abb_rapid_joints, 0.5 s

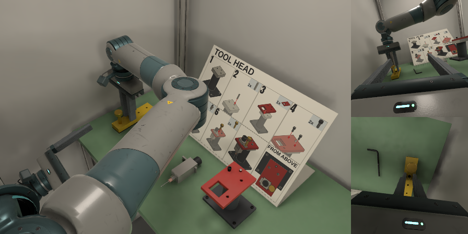R joints 82 -6 -94 68 -97 84 85, 612 153 34, 0 0 -100, 17 98 0, 22. L joints -35 2 -17 132 -37 6 24, 421 88 98, 93 -28 23, -27 -96 -9, 128. Torso joints 720. Base. Camera 58 -461 788, 58 44 -69, 60 -80 0
T_ROB_R: MoveAbsJ [81.9,-6.1,-94.1,67.7,-96.5,83.8,84.5], vmax, fine, tool0;
T_ROB_R: g_MoveTo 22.0;
T_ROB_L: MoveAbsJ [-34.7,1.8,-16.6,132.0,-37.0,6.4,24.0], vmax, fine, tool0;
T_ROB_L: g_MoveTo 128.0;
Set_torso [719.8];
Set_base [0.0,0.0,0.0];

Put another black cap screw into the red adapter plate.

T_ROB_R: MoveAbsJ [82.3,-6.1,-93.9,67.8,-96.2,84.3,84.5], vmax, fine, tool0;
T_ROB_R: g_MoveTo 0.0;
Set_base [-0.2,0.0,0.0];
